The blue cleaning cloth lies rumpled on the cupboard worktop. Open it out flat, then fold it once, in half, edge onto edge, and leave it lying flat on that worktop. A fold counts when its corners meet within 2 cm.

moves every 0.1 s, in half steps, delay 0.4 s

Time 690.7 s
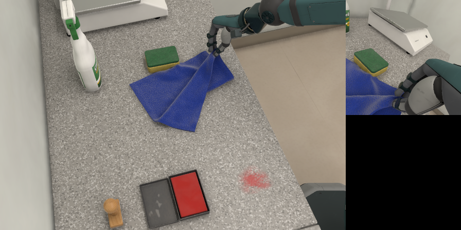C556 R517689434474595485452500587004t515537624i521556625m505558625e610601368

hold
hold
hold
hold
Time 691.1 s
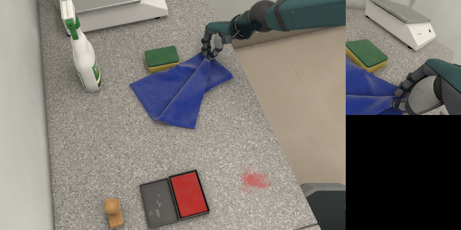C556 R515696438474596486452500587004t515537625i521555625m505558625e605604373

Rt500497500i500502500m500502500
Rt500492500i500509500m500507500
Rt501488500i500512500m500511500
Ri500511500
Rt500494500i500506500
hold
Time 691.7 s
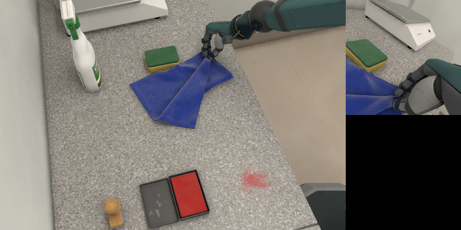C556 R515696438474596486452500588010t515534625i521558625m505560625e605604373

hold
R501494498
R498462495
R496432485500496500500t500496500i500504500m500504500
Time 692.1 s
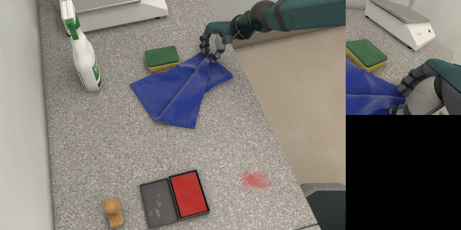C556 R515696438474596486452500588029t515525625i521569625m504569625e605604373

R489438450503488499500
R478468413503480499500
R472490393504474497500
R470498388505472498500
R471500386504472500500
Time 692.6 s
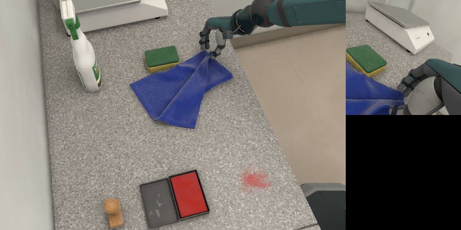C556 R515689437474596486451500587031t515524625i521570625m504570625e608602370

R468500382503472499500
R467500384503470499500
R468502382504470500500
R470500383504470500500
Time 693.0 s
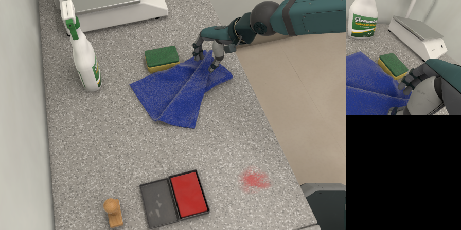C556 R510685415478596485435497576037t515521625i521573625m504573625e612599361

R472500389503472499500
R480500426503482499500
hold
R497500492
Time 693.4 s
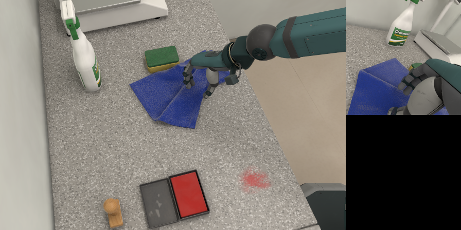C556 R504685392482597484421495561037t515521625i521573625m504573625e613598356

hold
hold
hold
R491532505504492495500
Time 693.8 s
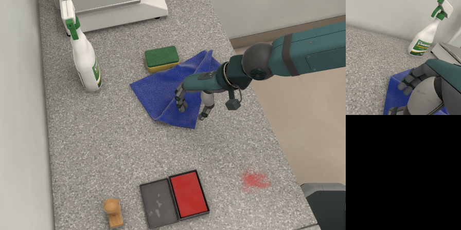C556 R501685380484597484415495552037t515521625i521573625m504573625e613598355

R484564510511486492500
R484578510509488491500
R493564505504492495500
R499538502503496499500
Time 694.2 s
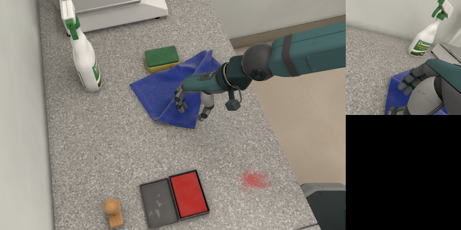C556 R501685380484597483415495552037t515521625i521573625m504573625e613598355

hold
hold
Rt500508500i500494500m499495501
Rt500514500i500488500m499489501
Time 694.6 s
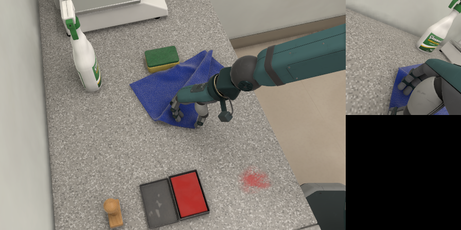C556 R499699381490599488410497544037t515521625i521573625m504572625e603602358

Rt500513500i500488500m500489501
Rt500505500i500494500m500490500
Rt500504500i500495500m500495500
Rt500503499i500498499m500501500
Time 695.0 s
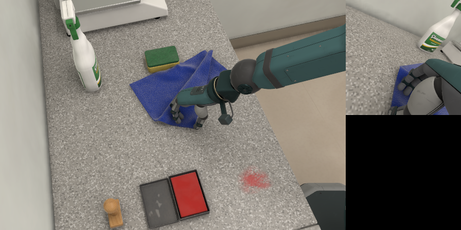C556 R499699381490599489410496544030t515525625i521570625m504570625e603602358

Rt501509497i499494498m500500499
Rt501513495i499492497m500498499
R502502501m500497500
R498486517499504497500
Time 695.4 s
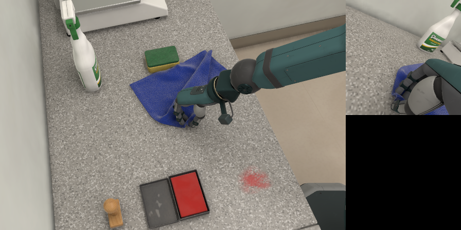C556 R499699382490599489410496544008t515535625i521559625m504558624e603602358

R495466533498506495500i500494498
R490456544498508495500
R488454548497510496500
R482462551496512498500t501509497
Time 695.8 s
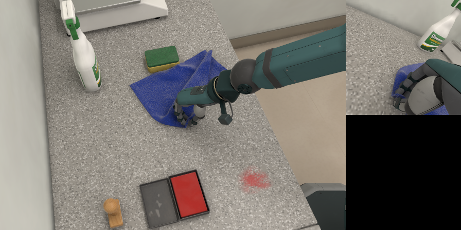C556 R499699383491599489411497545003t515539623i521556624m504557624e603602358

R476470555496514503500
R473478556496516505500
R474482554496516505500
R483490536t501508498
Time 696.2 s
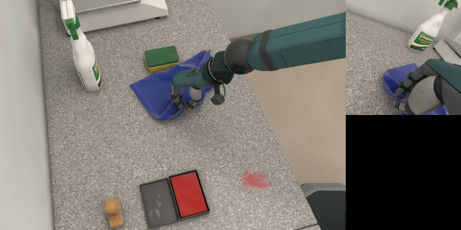C556 R497691390492599487413500550003t515539623i521556624m504557624e603602360

Ri500495499
R501500503500502500500
hold
R502500501500500500500t501506498i499496499
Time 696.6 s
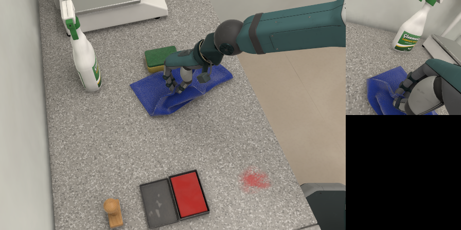C556 R491687402489598485419500559003t515539623i521556624m504557624e598604364

Rt501505499m500499500
R490496506496504503500t501503499i499498499
R469490518492516507500
R450488529488522512500t501502500i500498500
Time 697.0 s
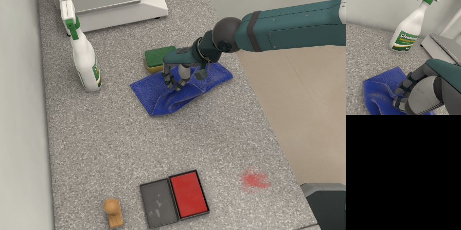C556 R491687402489598485420500559003t515539624i521556625m504557625e598604364

R442492532488522512500i500498500
R441500529488518510500
R442512523492512507500m500499500
R445522518t501501499
R447528512t501501500
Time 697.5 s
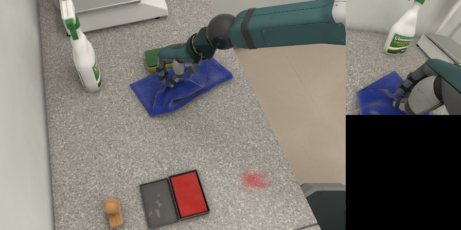C556 R483685406482596480427500568004t515538624i521557625m504558625e593608367

R453532510i500499500
R461534508501498503500
R471528504
R486514502
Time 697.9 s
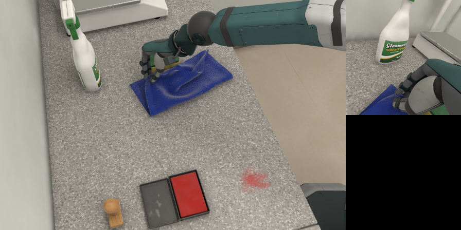C556 R473687410477595477431501573004t515538624i521557626m504558625e585613370

Ri500498499
hold
hold
hold
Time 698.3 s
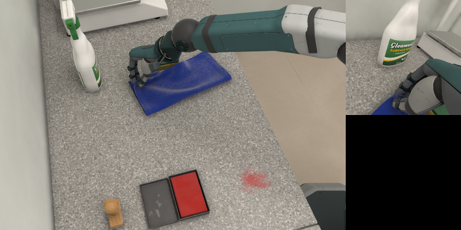C556 R464693411476594477431500572005t515538625i521557626m504557625e577621372

R498502504t501500500i500499500
R497504507t500496500i500503500m500504500
R495506511500502500500t500490500i500509500m500509500
R497504512t500488500i500511500m500511500
R497502512
R496504509
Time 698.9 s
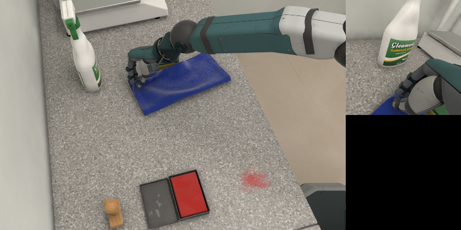C556 R464694412476594477431500572005t515537625i521557626m504557625e577621373

R496506509500502500500
R496500509
R497464505500500500500
R501430494501496498500t500496500i500505500m500504500
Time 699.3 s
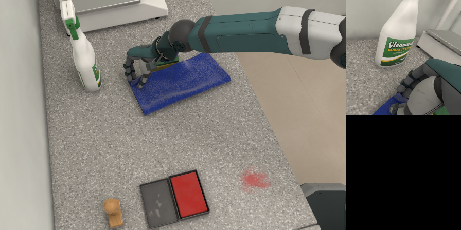C556 R463694414476594478431500573028t515526625i521568626m504568625e576623374

R510420471507486495500t500484500i500517500m500516500
R516434450512476493500t500480500i500520500m500517501
R520452436516470490500m500515500
R521464430516468490500
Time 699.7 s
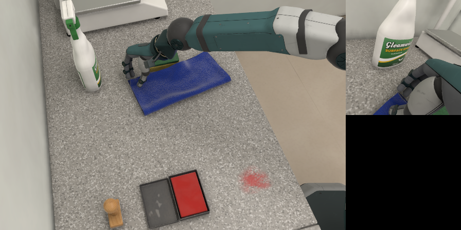C556 R462691415476594478432500573029t515525625i521569626m504569625e576622374

R520468427516466490500
R522470428516466490500
R521470430516466490500
R521470430516466490500
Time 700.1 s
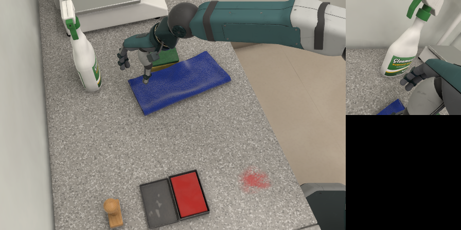C556 R465679407483597482422498563065t515507625i521588626m504586626e580617370

R521472430516466490500
R519472434513468491500
R512482457507480495500
R504494482504492497500
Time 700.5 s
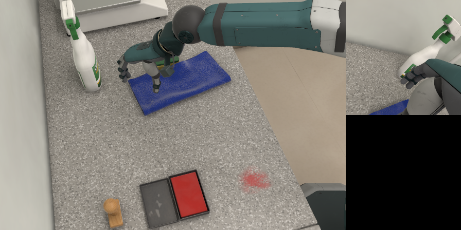C556 R470672391494600492408498539071t515504625i521589626m504590625e587611362

hold
hold
hold
hold
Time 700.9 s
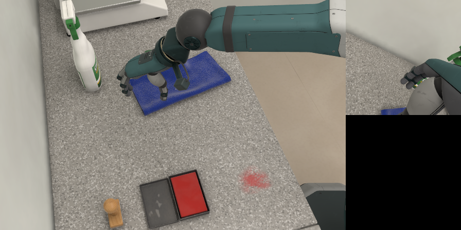C556 R474668381500600500402500522071t515504625i521589626m504590625e589608359

R490518524502504510500t500511500i500490500m500488500
R481536549505508518500
R477546560505510522500t500510500i500490500m500488500
R477544560507510523500t500509500i500489500m500488500
R477544560507508523500t500509500i500488500m500489500
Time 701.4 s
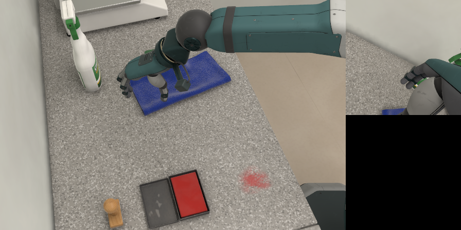C556 R474668381500600500402500521071t515504625i521589626m504590625e589609359

R478544563508508524500t500510500i500493500m500494500
R479544561508508524500t500500499i500497499
R480544559508508524500t501504499i500494499m500497499
R479544557507508521500t500504500i500498500m500499500
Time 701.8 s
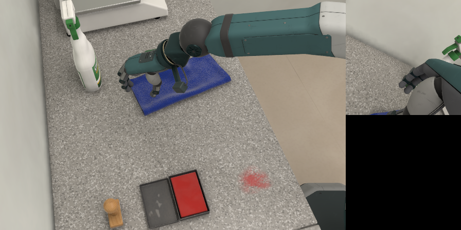C556 R468677393484599505405483527041t515518625i521574626m504572626e587610363

R478544554506508519500t500504500i500498500m500499500
R482542542t501508498i500496499m500497499
R484538532502504505500t500501500i500501500m500499500
R483528525m500501500
